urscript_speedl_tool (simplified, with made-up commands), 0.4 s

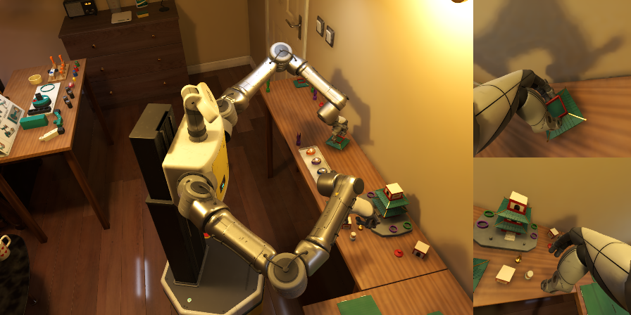R 349 1082 796, 2 100 6, 97 0 -25, 63, tips 12 11 134, 25 91 136, 7 90 136, -11 44 71. L 405 1171 1365, 0 100 0, -66 0 -75, 42, tips 14 -21 134, 25 -79 135, 7 -79 135, -11 -44 67. Base. Camera 1995, -5 68 73, 100 8 0

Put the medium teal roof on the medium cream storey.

right: speedl(in_tool([0.000, 0.000, 0.000, 0.00, 0.00, 0.00]), a=5)
right: rq_move(99)
right: set_thumb([0.000, 0.000, 0.000])
right: set_index([0.000, 0.000, 0.000])
right: set_middle([0.000, 0.000, 0.000])
right: set_ring([0.000, 0.000, 0.000])
left: speedl(in_tool([0.135, 0.093, -0.097, -0.01, 0.01, 0.23]), a=5)
left: rq_move(187)
left: set_thumb([0.000, 0.001, -0.002])
left: set_index([0.000, 0.000, 0.000])
left: set_middle([0.000, 0.000, 0.000])
left: set_ring([0.000, -0.003, -0.010])
set_base([0.000, 0.000, 0.000])
